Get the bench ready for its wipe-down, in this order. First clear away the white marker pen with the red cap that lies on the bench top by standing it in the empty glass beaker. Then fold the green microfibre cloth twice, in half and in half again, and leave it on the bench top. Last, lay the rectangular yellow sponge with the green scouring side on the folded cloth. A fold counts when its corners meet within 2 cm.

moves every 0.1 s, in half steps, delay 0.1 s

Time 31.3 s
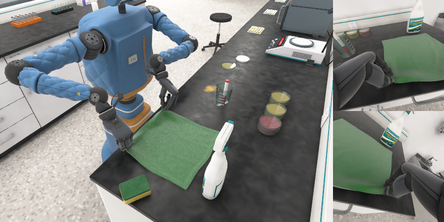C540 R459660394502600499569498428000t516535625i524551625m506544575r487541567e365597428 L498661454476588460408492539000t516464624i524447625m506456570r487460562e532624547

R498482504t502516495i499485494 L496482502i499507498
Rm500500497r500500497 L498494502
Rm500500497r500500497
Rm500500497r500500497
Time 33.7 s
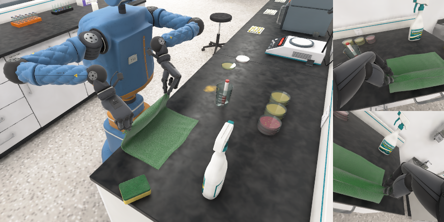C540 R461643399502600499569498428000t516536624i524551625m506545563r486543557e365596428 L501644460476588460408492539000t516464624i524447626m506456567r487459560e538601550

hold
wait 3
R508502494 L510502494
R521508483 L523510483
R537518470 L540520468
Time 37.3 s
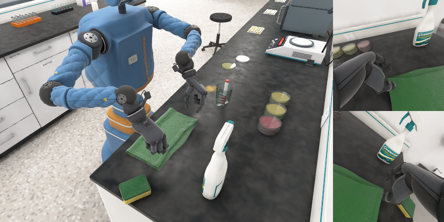C540 R490652381502600499575498434019t517522623i526571625m506543575r487540567e395614417 L528652439476589462411495546020t517479624i526429625m506457575r487460567e535609546

R528500541500468498500 L481500511503530486500
R528500543500468500500e520502497 L481498511503532486500
R528500543500466500500 L479498511503532484500
R528498543500466500500 L481500511503532484500
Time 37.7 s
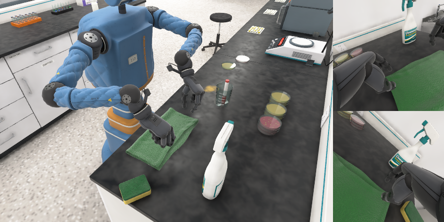C540 R496652389502600499588498453019t517522623i526571625m506543575r487540567e397615416 L524653441478593469424503565020t517479624i526429625m506457575r487460567e537608548

R528500543500468500500 L478500509503532486500
R530500543500468500500 L481498511503532486500
R530500543500466500500 L481498511501532486500e504488506
R528498543500466500500 L479500511501530486500
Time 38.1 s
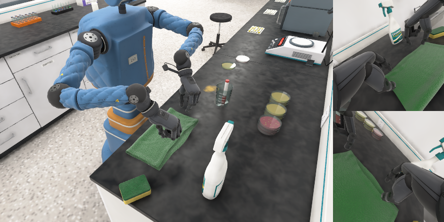C540 R502653398502600500597498477019t517522623i526571625m506543575r487540567e402616416 L520653443483596477442509581020t517479624i526429625m506457575r487460567e538607550

R528498545500468500500 L479500511503530486500
R528500543500468500500 L479500511503532484500e500508500
R528500543500468498500 L481498511503532484500e500516500
R528500543500468498500 L479500511503532486500
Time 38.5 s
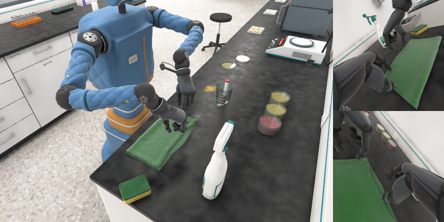C540 R509653407502600500600498502019t517522623i526571625m506543575r487540567e409618416 L515654445489598482465513593020t517479624i526429625m506457575r487460567e539605550

R528500543500466500500 L479500511503532486500
R528500543500466500500 L479498511503532486500
R530500543500468500500 L479498511503532486500
R530500543500468500500 L479500511501532484500
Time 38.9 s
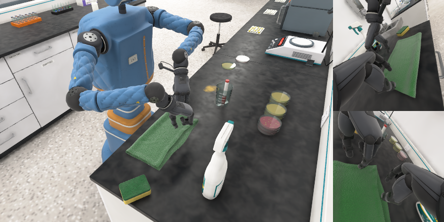C540 R516654416502600501596497528019t517522623i526571625m506543575r487540567e417621417 L511654447497599487490513599020t517479624i526429625m506457575r487460567e539605550

R528500543500468500500 L479500511501532484500
R528500545500468500500 L479500513503530486500
R528500543500468500500 L479500511503530486500
R526500539500470500500 L479500511503530486500e494516494
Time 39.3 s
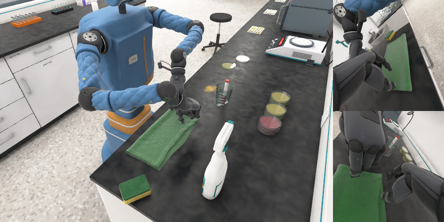C540 R522655425502600502586497551019t517521623i526571625m506543575r487540567e428622419 L507655448505599488516511598020t517479624i526429625m506457575r487460567e538604550

R522498535500474500500 L483500511503526488500
R517498527498480500500 L488500509502518492500
R511498519498486500500 L492496506500512494500
R502498510500494500500
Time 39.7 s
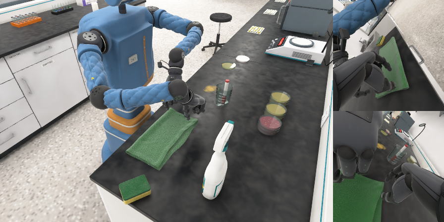C540 R527655432502600502574498567019t517521623i526571625m506543575r487540567e437623422 L504656450512599489535506594020t517479624i526429625m506456575r487460567e537605549

R500496506
L498498502
hold
hold
hold
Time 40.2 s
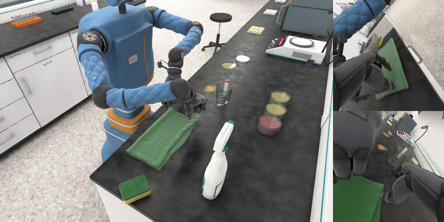C540 R528655433501600502572497569019t517521623i526571625m506543575r487540567e438623423 L503655450513598488537506593020t517479624i526429625m506456575r487460567e537605549

R498508504 L500508502
R498520504500498500500e502504502 L500520500500502500500
R498532506500496500500 L500532500
R498536506 L500536500500502500500
